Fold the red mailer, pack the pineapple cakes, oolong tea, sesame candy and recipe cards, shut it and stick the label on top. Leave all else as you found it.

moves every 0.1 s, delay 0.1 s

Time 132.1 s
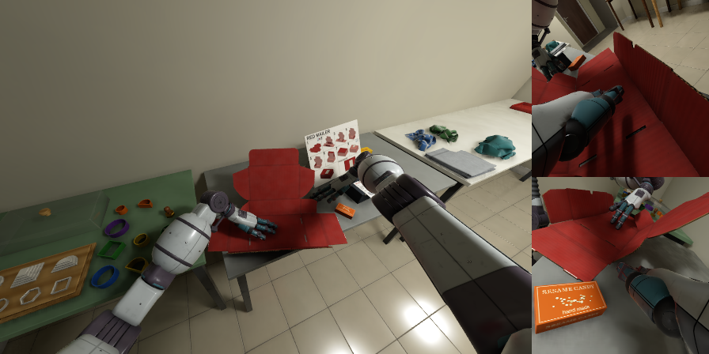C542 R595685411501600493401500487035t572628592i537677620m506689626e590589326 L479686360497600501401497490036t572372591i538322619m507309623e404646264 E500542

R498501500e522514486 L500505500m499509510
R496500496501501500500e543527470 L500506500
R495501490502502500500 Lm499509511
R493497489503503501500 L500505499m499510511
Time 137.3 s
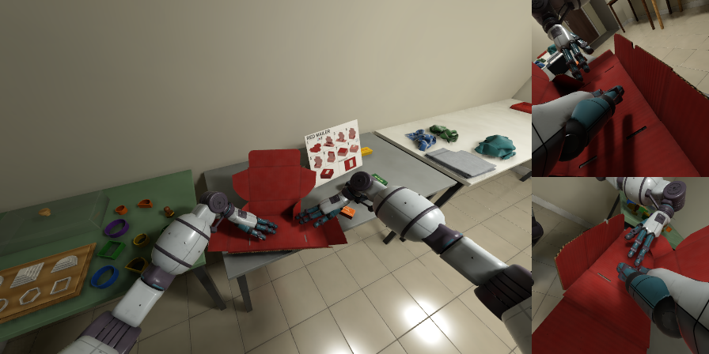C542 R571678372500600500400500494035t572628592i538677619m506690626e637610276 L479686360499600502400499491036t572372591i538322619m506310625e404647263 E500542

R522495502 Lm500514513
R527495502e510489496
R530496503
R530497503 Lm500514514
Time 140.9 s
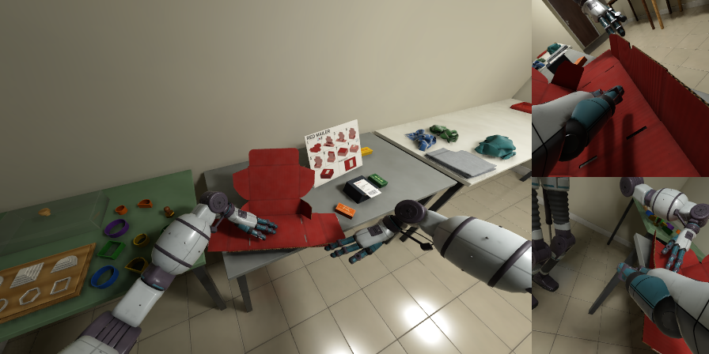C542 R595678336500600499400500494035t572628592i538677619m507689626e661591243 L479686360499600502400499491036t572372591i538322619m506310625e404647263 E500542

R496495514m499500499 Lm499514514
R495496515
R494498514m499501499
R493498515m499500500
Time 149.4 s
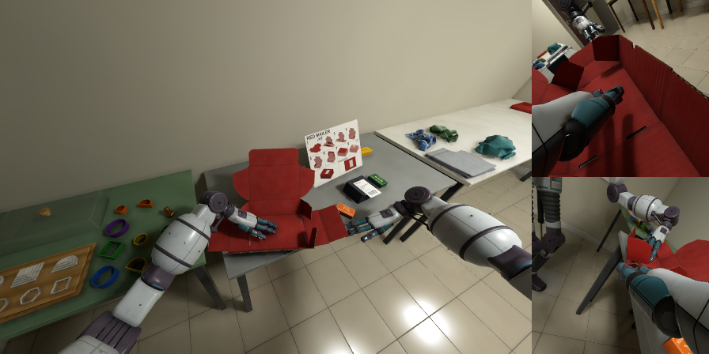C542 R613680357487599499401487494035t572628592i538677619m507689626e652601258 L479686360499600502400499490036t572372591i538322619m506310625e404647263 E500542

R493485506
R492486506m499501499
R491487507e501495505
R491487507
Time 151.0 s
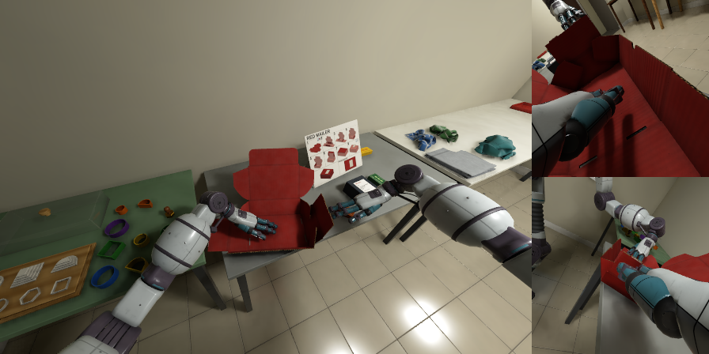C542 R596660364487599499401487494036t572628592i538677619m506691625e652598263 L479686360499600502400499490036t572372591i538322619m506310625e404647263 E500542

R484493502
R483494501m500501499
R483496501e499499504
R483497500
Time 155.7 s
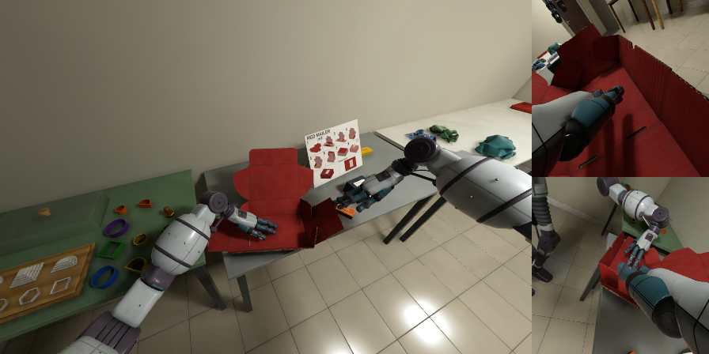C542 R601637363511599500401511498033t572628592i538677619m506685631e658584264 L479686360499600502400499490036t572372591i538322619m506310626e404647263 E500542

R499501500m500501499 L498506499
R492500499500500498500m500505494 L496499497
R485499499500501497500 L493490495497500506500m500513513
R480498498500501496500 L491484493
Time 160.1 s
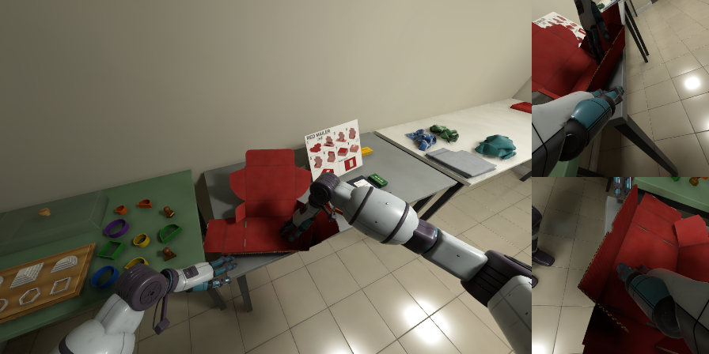C542 R549670353544590494411544510035t572628592i538677619m506689626e632609283 L446679303494600498427494432035t572372592i537322619m506311626e386640186 E500542

hold
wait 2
R500502500
R500505499
R499506499
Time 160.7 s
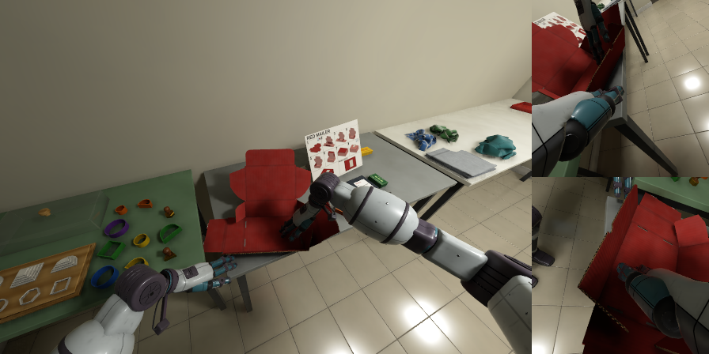C542 R549670353544590494411544510035t572628592i538677619m506690626e632609283 L446679303494600498427494432035t572372592i537322619m506311626e386640186 E500542

R500506500
R500506500
R500506500
hold
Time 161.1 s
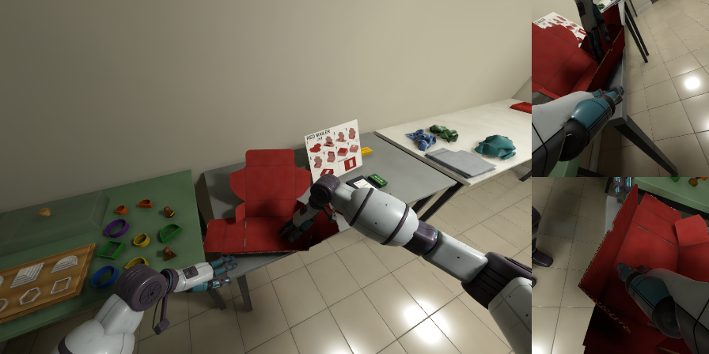C542 R549672354542590495410543510035t572628592i538677619m506690626e632609283 L446679303494600498427494432035t572372592i537322619m506311626e386640186 E500542

Rm500499501
hold
hold
R500504499 L495501502501500498500
L490501504501500497500
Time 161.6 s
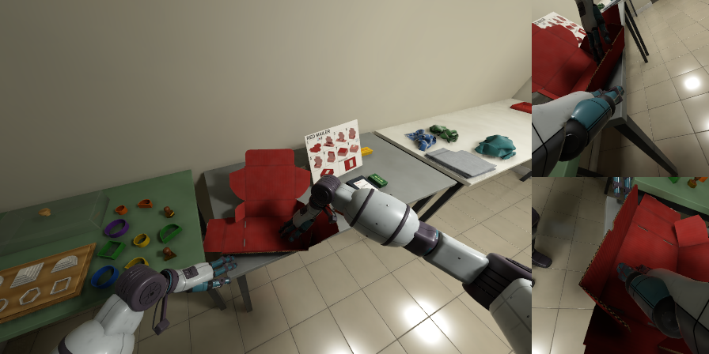C542 R549672354541591495410542510035t572628592i538677619m506690625e633609282 L446679303494600498427494432035t572372592i537322619m506311626e386640186 E500542

R500505499m500498502 L487501506501500497500
R500505500 L489499508502501497500
L491498509501502498500
R500505500 L493497511500503498500
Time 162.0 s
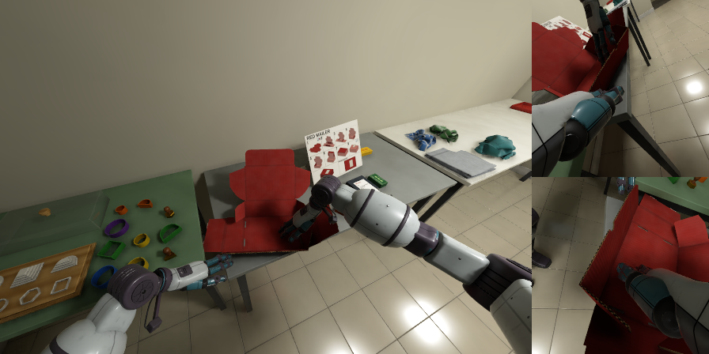C542 R549672354541591495409541511035t572628592i538677619m506690625e633609282 L442679305498600500426499432035t572372592i537322619m506311626e383637186 E500542

R500506500m500498503 L494495513500503499500e494500514
L495495514500504499500
L496495516500505500500
L497496516500505500500m499499499
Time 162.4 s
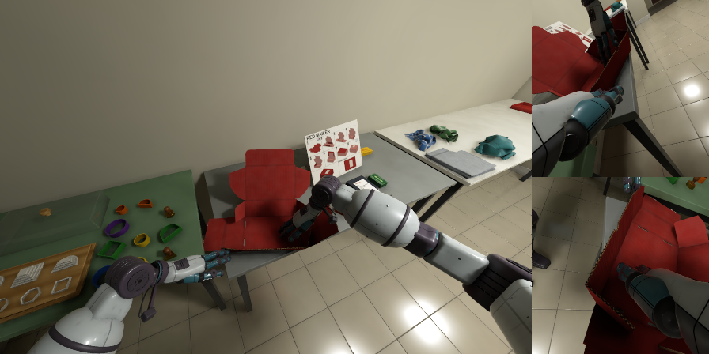C542 R548673354540591495409541511036t572628592i538677619m507690625e633610282 L439678310500600500423500436035t572372592i537322619m507311626e379637191 E500542

L497496517500505500500
R501506499m500497504 L497496517500506500500
L499496517500507499500m499498498
L499498517500507499500m499497497
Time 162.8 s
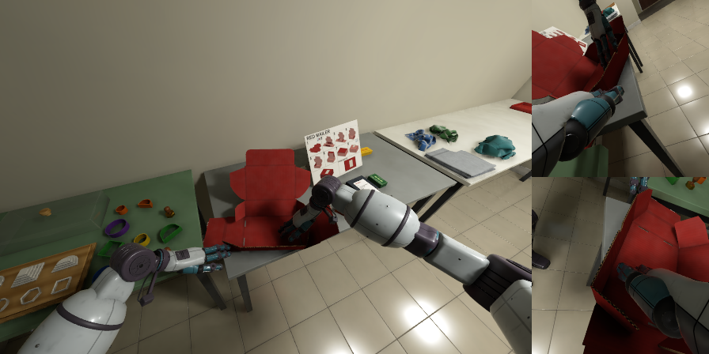C542 R548673354540592496409540511036t572628592i538677619m506691625e633610282 L438676317500600500417500444035t572372592i537322619m507312627e374636203 E500542

L500498518500508500500m499497497
Rm501496504 L501498518500508500500m499497497e497502525
L502498518500509500500
L502499518500509499500m499497497
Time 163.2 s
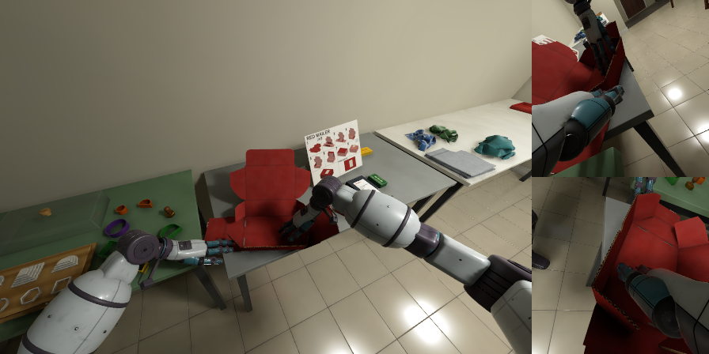C542 R548673354540592496409540511036t572628592i538677619m506691625e633610281 L438675323500600500412500452036t572372592i537322619m506310626e373636212 E500542

L502498518500509499500m500499499
L503499517500509500500m500501500
L504500517500510500500m500502502
R501506500m501496505 L504501517500510500500m500501500
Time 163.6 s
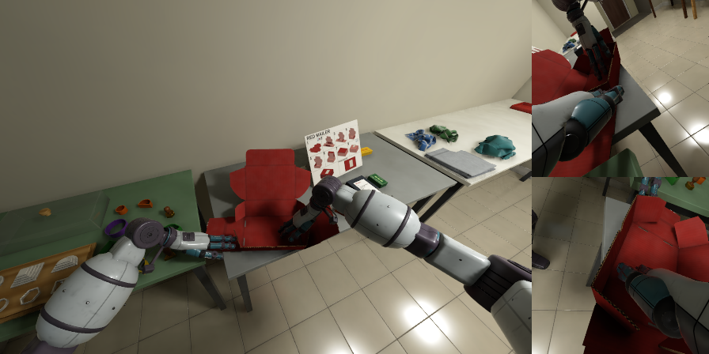C542 R548673354540592496409540511036t572628592i538677619m506690625e633610281 L439675330500600500407500464036t572372592i537322619m506310626e372636222 E500542

Rm501495505 L505501516500509500500m501497496
L506502516500509500500
R501506499 L506501516500509500500
Rm501495506 L506501516500509500500
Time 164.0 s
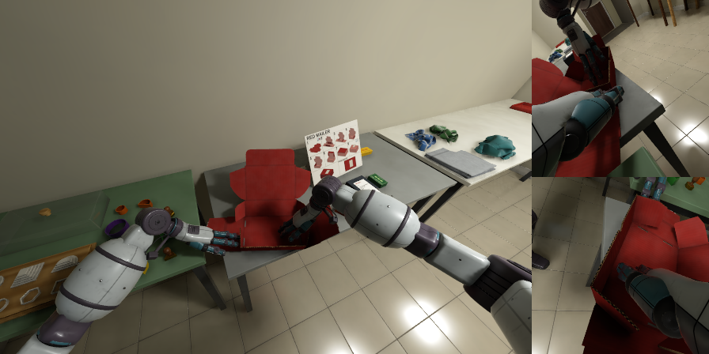C542 R548673354539592496409540511035t572628592i538677619m506690625e633610282 L441675336500600500402500478036t572372592i537322619m507310625e373636233 E500542

Rm501494507 L507502514500509500500
L508502513500509500500
Rm501495506 L508503512500508500500m499499499
L508503511500507500500m499500500
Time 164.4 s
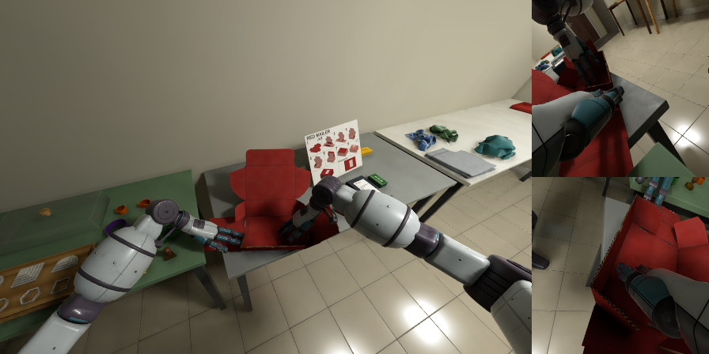C542 R548673354539592496409540511035t572628592i538677619m506690625e633610281 L444676342500600501400500491036t572372592i537322619m507309624e375636242 E500542

L509503509500507500500
L509503508500506500500m500501501
L509503507500505500500m500501502
L508504506500505501500
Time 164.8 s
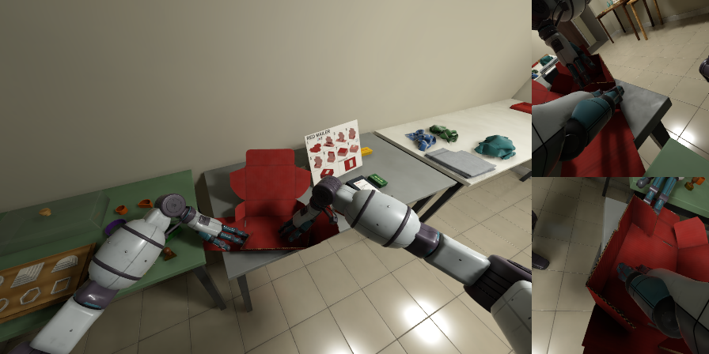C542 R548673354539592496409540511035t572628592i538677619m507690625e633610281 L447677346501600501400501502036t572372592i537323620m506309624e378637250 E500542

Rm500495506 L505502504500503501500
hold
hold
R504506499 L502500500i501500499
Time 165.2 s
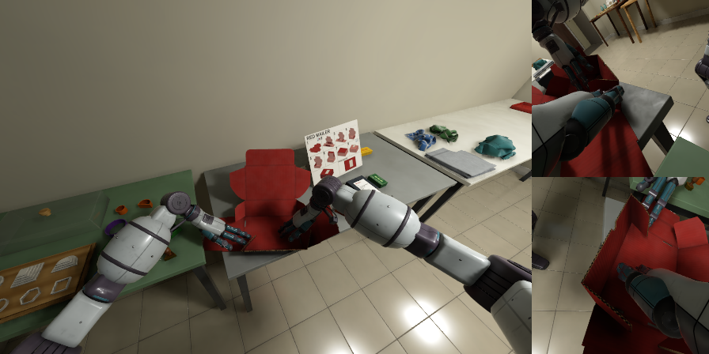C542 R548673354539592496409539511035t572628592i538677619m507690626e633610281 L449678347500600500400500505036t572372592i537323620m506310626e379637252 E500542

R506506499 L503500501500499500500
R508506499 L504500501500498500500
R509505499 L503500500
R509505499 L503500499500498501500i500499499e504504498
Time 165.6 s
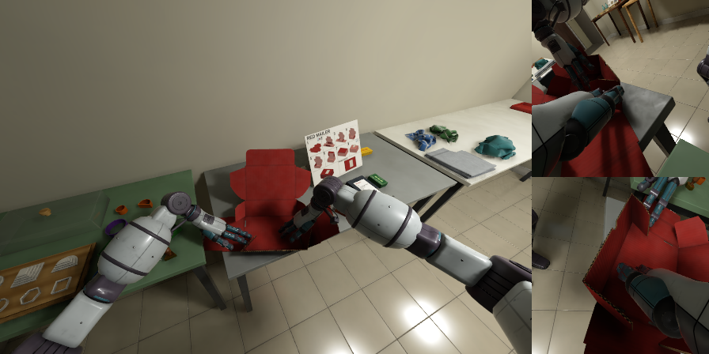C542 R549673354539592496409540511036t572628592i538677619m506692623e634609281 L450677347501600500400501504035t572372592i538323620m506310626e380637252 E500542

R509506499 L503500499
R508506499 L504500499500499500500
R509505499m500492509 L503499500500499500500i500501501
R509505500m500491510 L503499500500498500500
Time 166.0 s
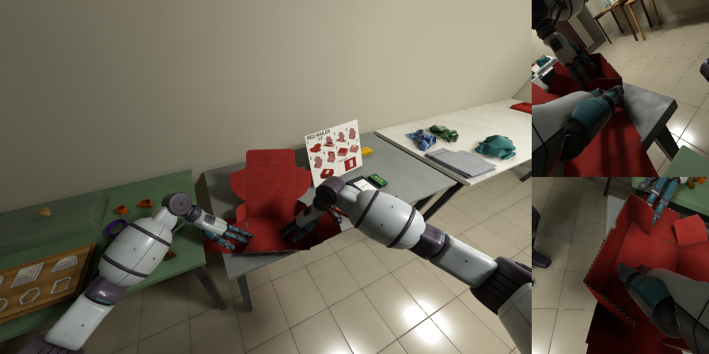C542 R552673353540592496409540511037t572628592i538677619m507693622e635609280 L451677347500600501400500502036t572372592i538323619m506310626e381638251 E500542

R509505500 L503499500500498500500i500500501m500499498
R509505500m500490511 L503500500500498500500i500499500m501501500
R509505499m499489511 L503500500m501499498
R509505499m499488512 L503500499500499500500m501500500
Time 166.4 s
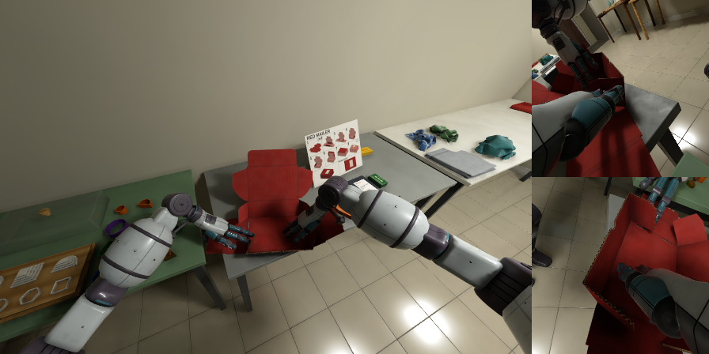C542 R554673354540592496409540510036t572628592i538677619m507692623e636608279 L452676347500600501400501499036t572372592i538323619m506310625e381639251 E500542

R509506499 L504499499500498500500
R509505500
R509505500m499489511 L503499500500499500500
R507505500 L502500500
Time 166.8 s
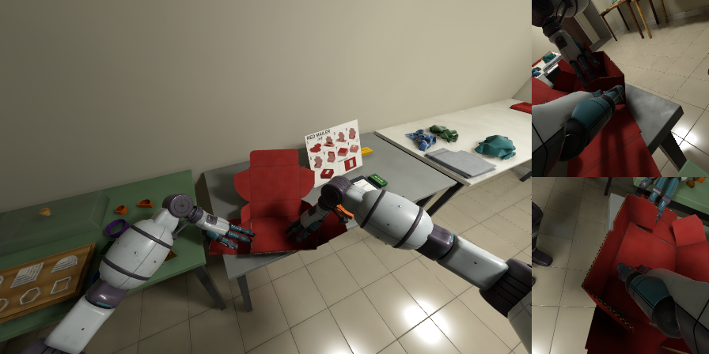C542 R557673354540592496409540510035t572628592i538677619m507689626e638607278 L453676346500600500400500497036t572372592i538322620m507310625e382639250 E500542

Rm499490510
Lm499500500
hold
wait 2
R504507499
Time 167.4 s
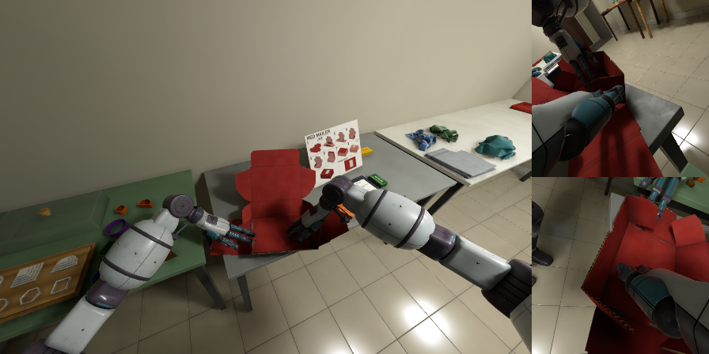C542 R557673354540592496409540510034t572628592i538677619m506688627e638607278 L454676346501600501400501497036t572372592i538322620m506310626e382639250 E500542

Rm499491510
hold
Rm499491510
Rm499492509
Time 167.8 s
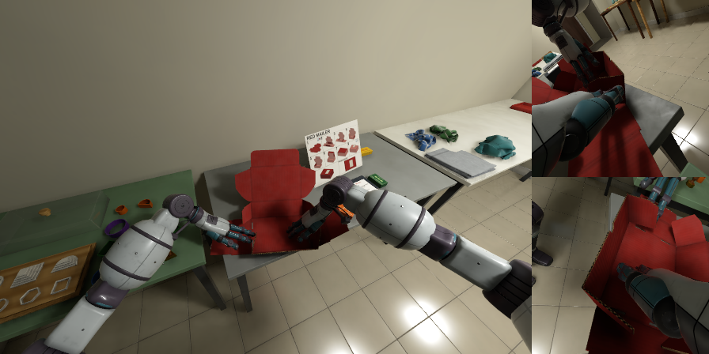C542 R557673354539592496409539510035t572628592i538677619m506689627e638607277 L454676346501600501400501497036t572372592i538322620m506310626e382639250 E500542

Lm501500500
Rm499492508
Rm499493507 L500500500500499500500
R502507500 L498500493500495500500
L495500485500492500500
L492500480500490500500
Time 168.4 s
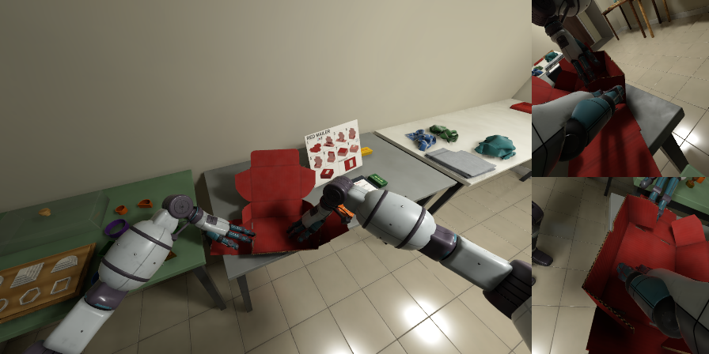C542 R557673353539592496409539510035t572628592i538677619m507689626e639607277 L454676345501600501400501494036t572372592i538322620m507311626e381639248 E500542

L491498479500490500500
L491499480500489500500
L492500481500489500500
L492502481500489499500
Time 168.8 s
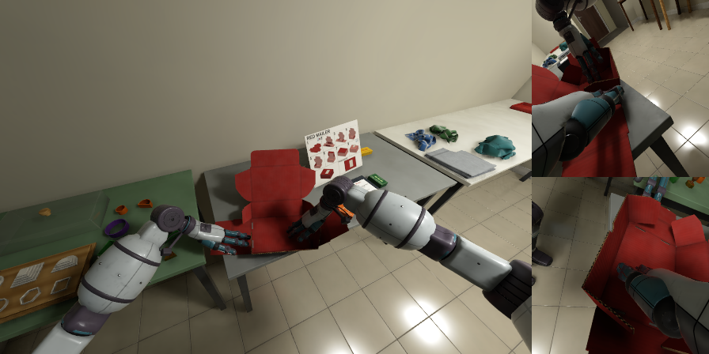C542 R558673354539592496409539510035t572628592i538677619m506689627e639607277 L450675336501600501402501479036t572372592i538322620m507311626e377639236 E500542

Rm499494507 L492503481500489499500
Rm499494506 L492504482500488499500e501501464
L492503483500487499500m499500500
L494504482500486499500
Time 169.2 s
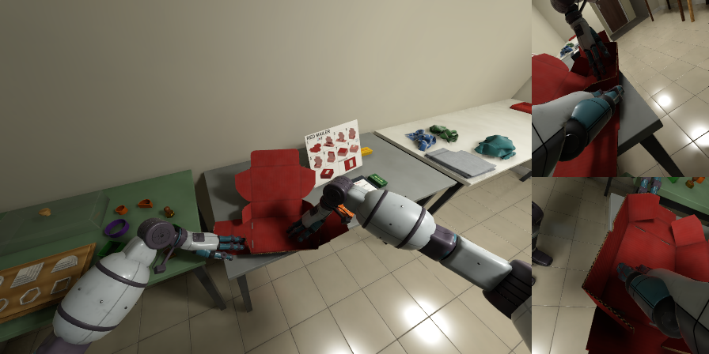C542 R558673354539592496409539510035t572628592i538677619m506689627e639607277 L447676329502600501407502463036t572372592i538322620m507311626e375639222 E500542

L494504482501486499500
L496505483501486499500
L499506483501485500500
L502507483500484500500
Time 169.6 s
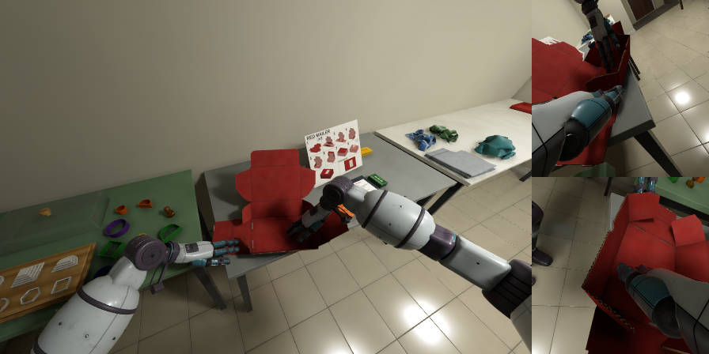C542 R558673354539592496409539510035t572628592i538677619m506689626e638607278 L444678320504600502418504443036t572372592i538322620m506311626e379640202 E500542

R503507499m498495506 L503506483500484500500e525508462
L503505484501483500500
L503506485501483500500
L503505486500483500500
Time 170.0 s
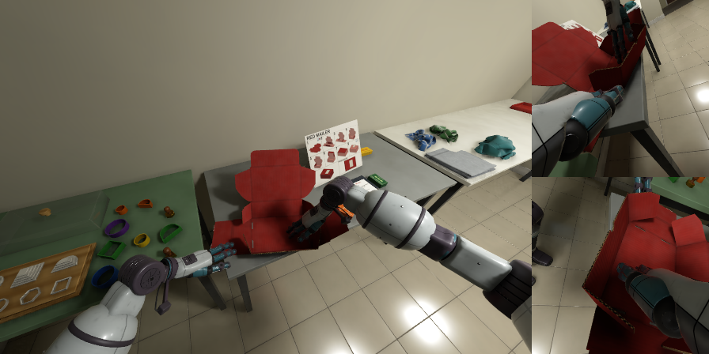C542 R558673354539592496409539510035t572628592i538677619m506690626e639607277 L445680314504600503432505427036t572372592i538322620m506311626e387642190 E500542

L504505488500484501500
L505504489500483501500
Rm499494506 L507504490500483501500
L508502491500483501500
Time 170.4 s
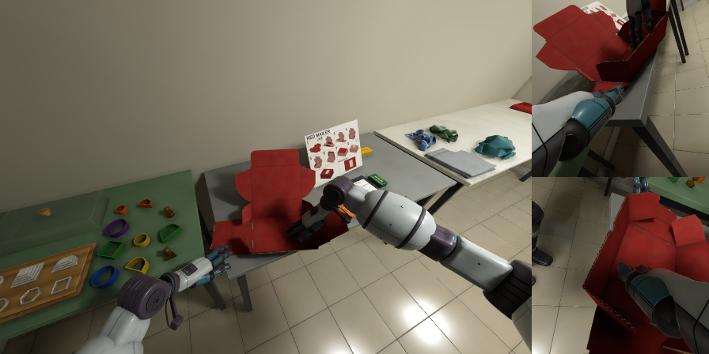C542 R558673354539592496409539510035t572628592i538677619m506690626e639607277 L446682308503600504452505413036t572372592i538322620m506311626e402645177 E500542

L509502492499484501500
L509501494499484501500e542505485
Rm500494507 L510501494498484501500e530502488
R502507500 L509500494498484501500e521500491
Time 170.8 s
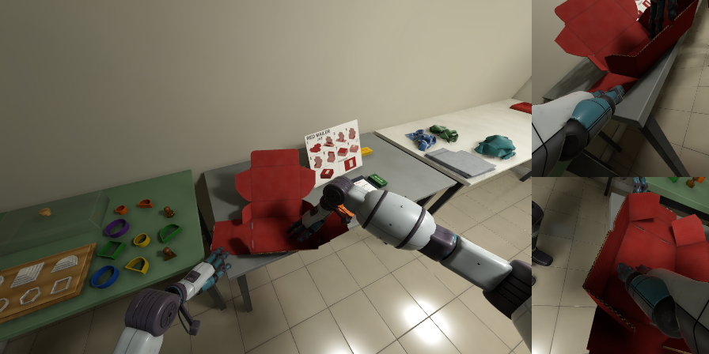C542 R558673354539592496409539510035t572628592i538677619m506690625e638607277 L450682305502600504474504404036t572372592i538322620m506311626e420647169 E500542

L509499494499485501500e516500493
Rm499493507 L509499495498486501500e512500495
L509499495498487501500e508501499
L509497497498488500500e505501502
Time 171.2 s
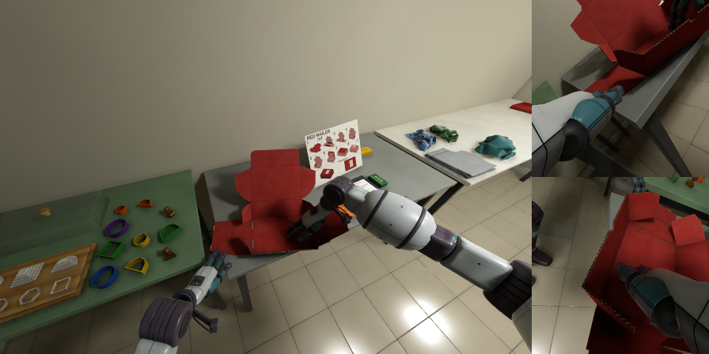C542 R558673354539592496408539510035t572628592i538677619m506690626e639607277 L453682302501600501496501400036t572372592i538322620m506311626e428647166 E500542

L508500496497489500500e502502503
Rm499493507 L508497498498490500500e500503506
L508499497497490500500e499504507
Rm499493508 L507499497497490500500e503505507
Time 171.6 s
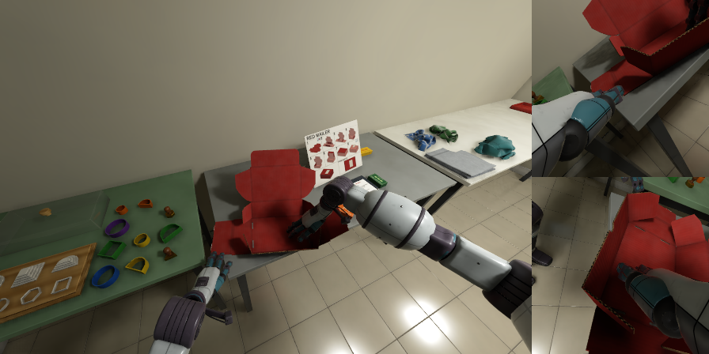C542 R558673354539592496409539511035t572628592i538677619m506689626e638607277 L457681300501600499512498401036t572372592i538322620m506311626e429648167 E500542

Rm499493508 L507498499498491500500e507505507
L506500499497492500500e508504506
Rm499494507 L506502500497492499500e506504507
Rm500495506 L505503501497493499500e503504508
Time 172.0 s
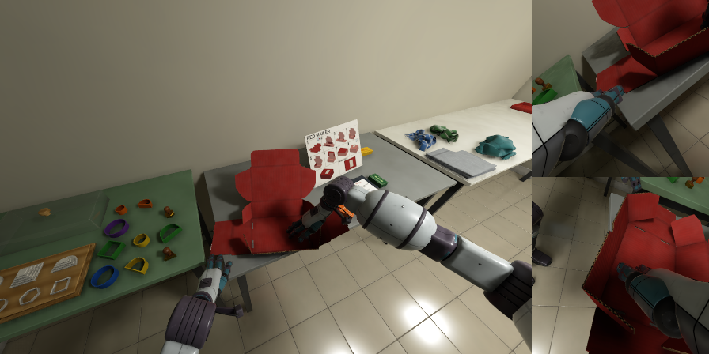C542 R558673354539592496408539511035t572628592i538677619m506689626e639607277 L459680298502600495526495403036t572372592i538322620m506311626e431649169 E500542

L504505501497494500500e501505508
L504503502498494500500e500505509
L504503501498494499500e499504509
L502503501498496499500
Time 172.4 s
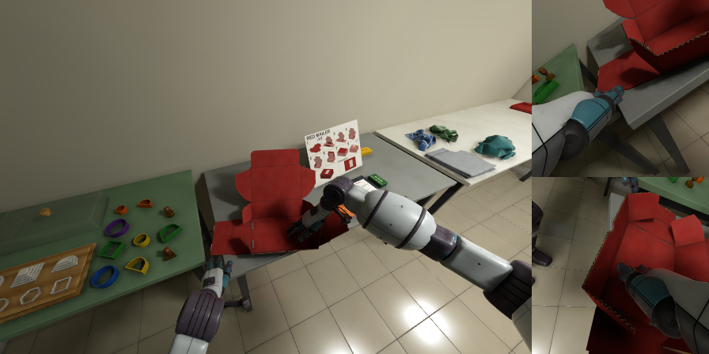C542 R558673354539592496408539511035t572628592i538677619m506689626e639607277 L461682299503600492535492407036t572372592i538322620m506311626e432651172 E500542

hold
hold
hold
Rm499495505 L500501501e495499501
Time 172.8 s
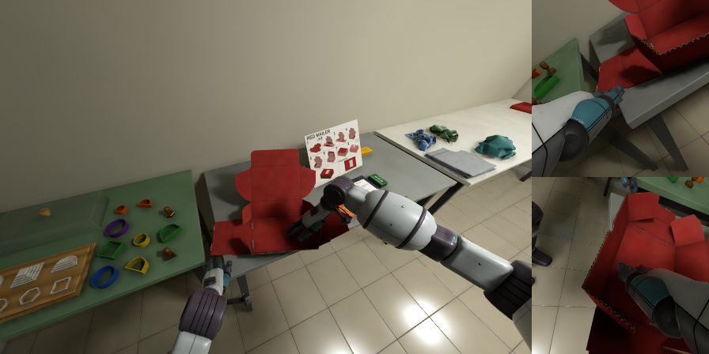C542 R558673354539592496408539511035t572628592i538677619m506689626e639607277 L462682298504599491538490408036t572372592i538322620m506311626e432652174 E500542

L500504502e490499503
L499506502e486500504
R501507499 L499507502500500500500e485500505
L498505502e485500505
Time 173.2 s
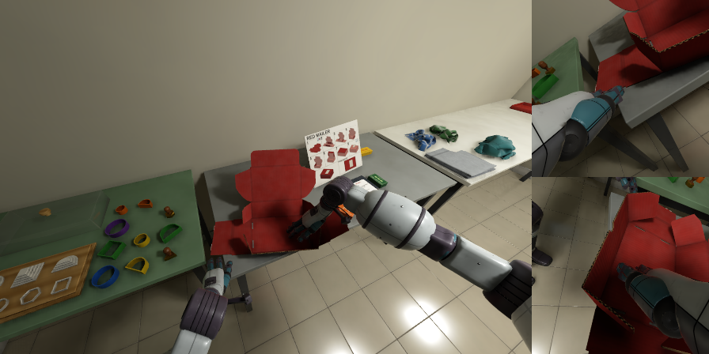C542 R558673354539592496408539511035t572628592i538677619m506689626e639607277 L462684299504599491538490408036t572372592i538322620m506311626e427652175 E500542

L498505503
L499506503
L499506503
L499506503
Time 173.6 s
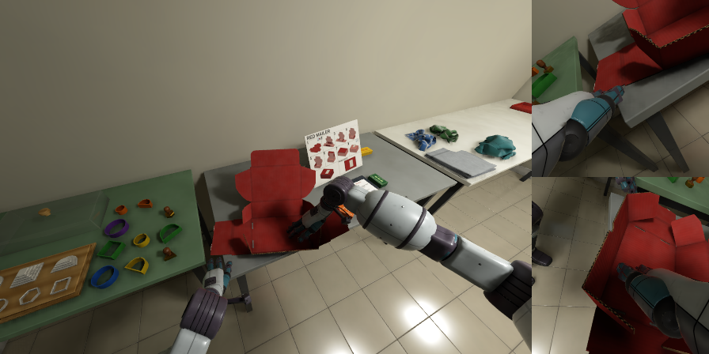C542 R558673353539592496409539511035t572628592i538677619m506689626e639607277 L461686300504599491538490408036t572372592i538322620m506311626e425652176 E500542

Rm500496505 L498507503
L499506504
L499505504
L499504505
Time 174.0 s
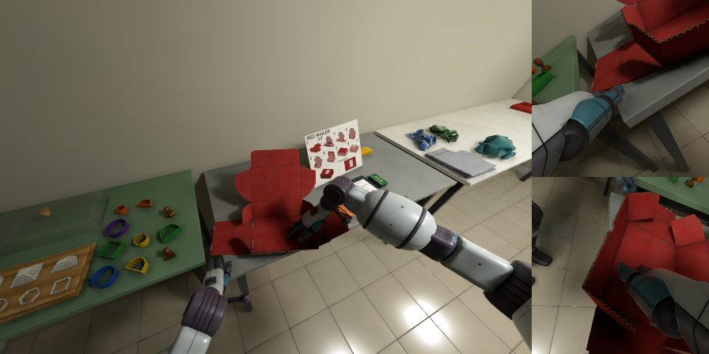C542 R558673354539592496409539511035t572628592i538677619m506690626e639607277 L461688301504599491538490408036t572372592i538322620m506311626e425652177 E500542

L498504505
L498503505e495500505
L498502505
L497502506
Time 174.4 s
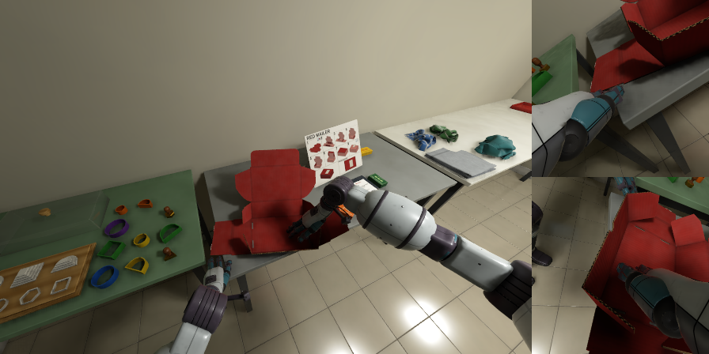C542 R558673354539592496409539511035t572628592i538677619m506690626e639607277 L460690303504600491538490408036t572372592i538322620m506311626e424652178 E500542

L497502506
L498501506
L498500506
L498499506
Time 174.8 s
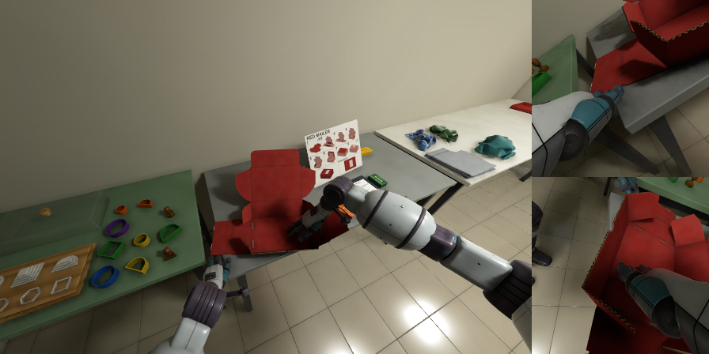C542 R558673354539592496409539511035t572628592i538677619m506690626e639607277 L459690305504599491538490408035t572372592i538323620m506311626e423653180 E500542

L497499506
L498499506i500500499
L498499506
L499497505i500499497
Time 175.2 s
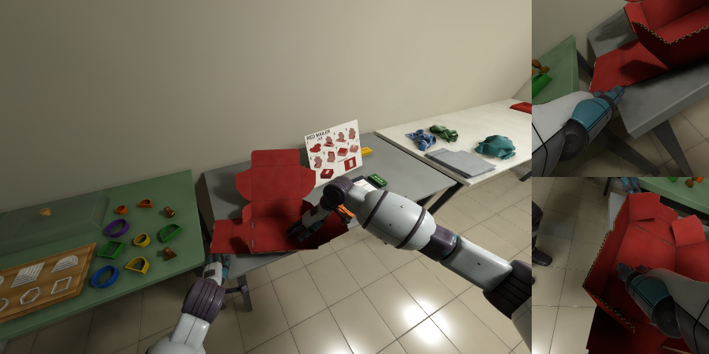C542 R558673354539592496409539511035t572628592i538677619m506690625e639607277 L458690307504599491538490408035t572372592i537324621m506311626e423654183 E500542

L499497504
L499496504501501501500i500498498
Rm501494506 L499495503i501497497
L499494503
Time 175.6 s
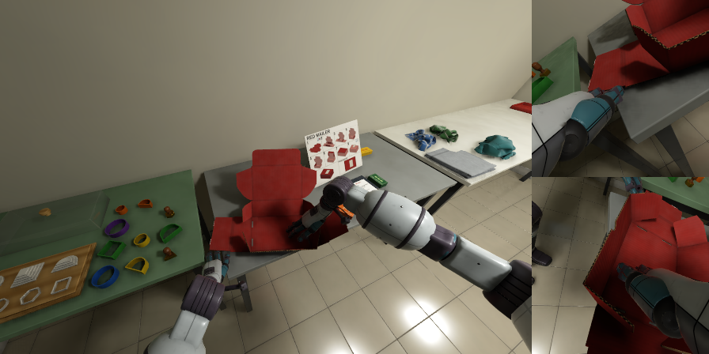C542 R558673354539592496409539511036t572628592i538677619m505691625e638607277 L458688308503600492538491408035t572372592i537323619m506311626e423654184 E500542

L498495503i501500500
Rm502494507 L498496503501501500500
Rm502493507 Li500501501
R502507499m503493508 L500499500500500500500
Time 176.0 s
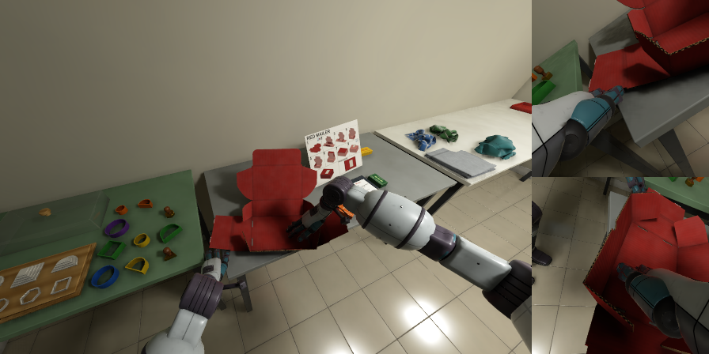C542 R558673354539592496409539511036t572628592i538677619m505691624e638607277 L457686309503600493537492407035t572372592i537324620m506311626e422654184 E500542

Li500499499
Rm503492509
R502507498 L500501501
L499501502501501501500i501499500
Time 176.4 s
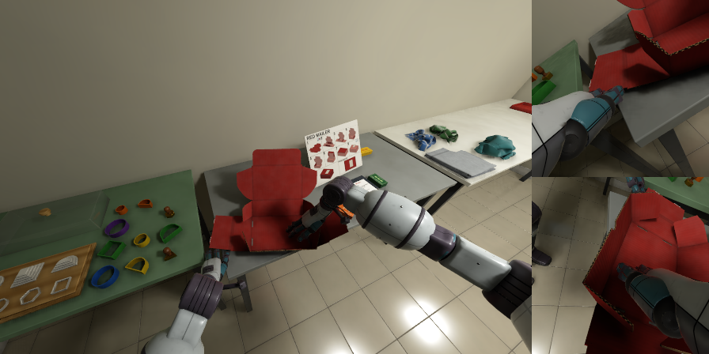C542 R558673354539592496409539511036t572628592i538677619m506691624e638607277 L457686309503600492537491408035t572372592i537323620m506311626e423654185 E500542

L498500503503502501500
L498500503504502501500i501499499
Rm503492509 L498500502504503501500i501498498
L498500501504503501500i501496496
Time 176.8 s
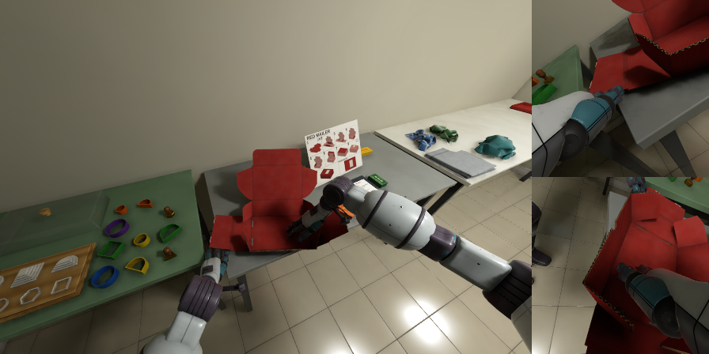C542 R558673354539592496409539512035t572628592i538677619m506690625e638607277 L456686310502600496535496406035t572372592i537324621m506311626e420653183 E500542

Rm503491510 L497499501504504501500i501499499
L496498502504505501500i500501501
L495498502504506502500i500503503
L495497501504507501500i500503502
